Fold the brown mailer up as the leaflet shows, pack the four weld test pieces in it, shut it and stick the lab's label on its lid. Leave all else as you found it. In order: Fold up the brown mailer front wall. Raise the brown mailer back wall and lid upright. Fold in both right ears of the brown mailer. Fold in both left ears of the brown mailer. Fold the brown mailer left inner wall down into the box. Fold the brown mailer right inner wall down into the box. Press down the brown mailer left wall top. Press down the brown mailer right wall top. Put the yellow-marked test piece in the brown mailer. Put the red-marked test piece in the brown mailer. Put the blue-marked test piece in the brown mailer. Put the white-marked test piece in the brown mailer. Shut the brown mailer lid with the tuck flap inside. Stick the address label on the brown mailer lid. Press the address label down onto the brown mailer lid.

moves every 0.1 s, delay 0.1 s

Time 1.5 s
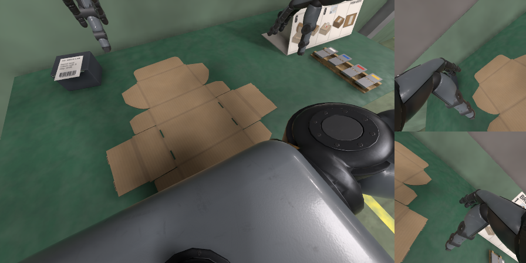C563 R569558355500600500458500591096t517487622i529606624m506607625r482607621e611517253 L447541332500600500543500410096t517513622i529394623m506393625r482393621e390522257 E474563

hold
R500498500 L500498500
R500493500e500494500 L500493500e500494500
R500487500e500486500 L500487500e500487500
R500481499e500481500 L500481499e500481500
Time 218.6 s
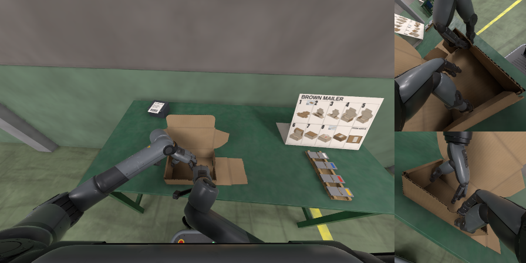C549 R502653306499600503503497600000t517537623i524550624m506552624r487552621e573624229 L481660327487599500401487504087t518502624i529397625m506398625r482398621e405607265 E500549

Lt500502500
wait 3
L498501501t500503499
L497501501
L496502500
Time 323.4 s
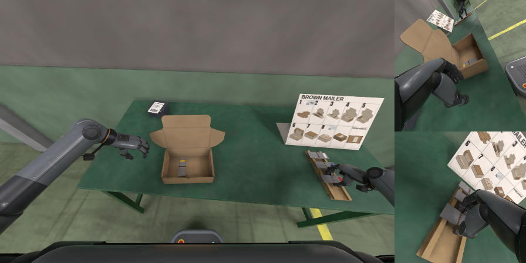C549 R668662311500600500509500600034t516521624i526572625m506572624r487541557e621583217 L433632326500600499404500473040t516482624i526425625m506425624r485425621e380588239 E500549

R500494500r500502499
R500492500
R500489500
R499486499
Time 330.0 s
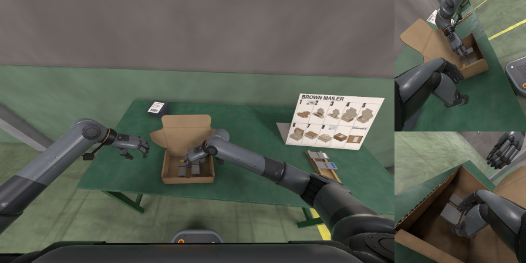C549 R498660329500600500400500498034t517521624i526572625m506572624r486543556e591602277 L433632326500600499404500473040t516482624i526425625m506425624r485425621e381588239 E500549

R500504500
R499504501
R500504500
R500503499
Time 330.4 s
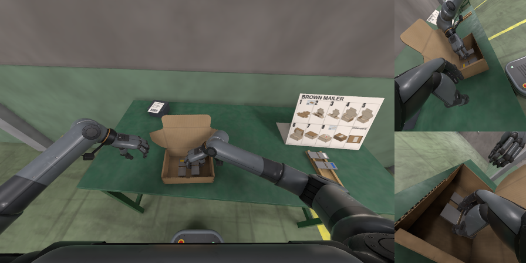C549 R498662329500600500400500498034t517521624i526572625m506572624r486543556e590603277 L433632326500600499404500473040t516482624i526425625m506425624r485425621e381588239 E500549

R500503499
R500504500
R500499500
hold
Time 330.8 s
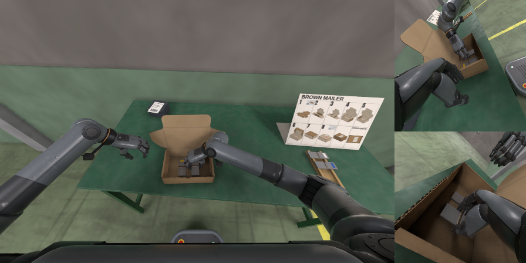C549 R498663329500600500400500498034t516521624i526572625m506572624r486543556e590603277 L433632326500600500404500473040t516482624i526425625m506425624r485425621e380588239 E500549

hold
hold
hold
hold
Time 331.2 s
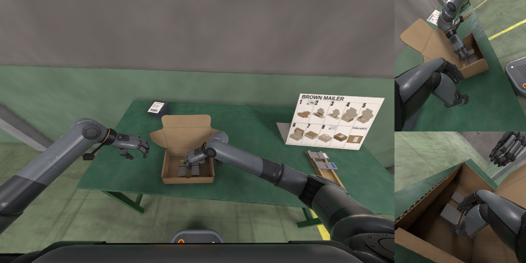C549 R498663329500600500400500498034t516521624i526572625m506572624r486543556e590603276 L433632326500600499404500473040t516482624i526425625m506425624r485425621e381588239 E500549

R500500500t502518496i499491498m500492497
Rt501506499i500497499m500497499
Rt500499500i500501500m500501500
Ri500501500m500501500
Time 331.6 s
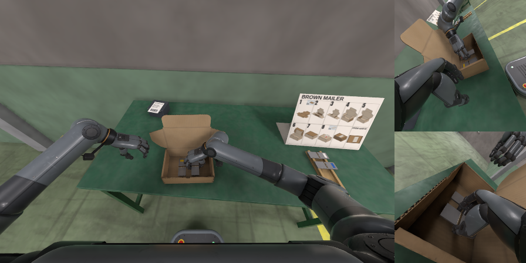C549 R498663329500600500400500498036t517520624i526573625m506573624r486543556e590603277 L433632326500600500404500473040t516482624i526425625m506425624r485425621e381588239 E500549

Rt500498500i500502500m500502500
Rt500498500i500502500m500502500
Rt500494500i501505500m500505500r500499502
Rt500493500i501507500m500507500r500499505
